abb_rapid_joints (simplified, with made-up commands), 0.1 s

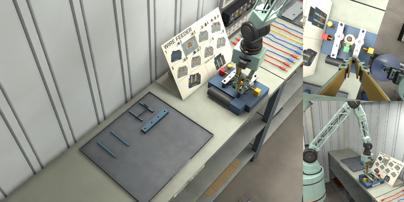R joints 14 37 127 0 16 67, 611 -149 889, 0 0 -100, -99 -15 0, 15. Torso joints 146. Base. Camera 122 929 2099, 46 -46 -76, -73 -69 -3
MoveAbsJ [14.5,36.9,127.0,0.4,16.0,66.7], v10, fine, tool0;
g_MoveTo 14.6;
Set_torso [146.4];
Set_base [0.0,0.0,0.0];

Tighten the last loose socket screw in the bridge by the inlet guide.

MoveAbsJ [14.5,36.9,127.0,0.4,16.1,46.7], v10, fine, tool0;
g_MoveTo 14.1;
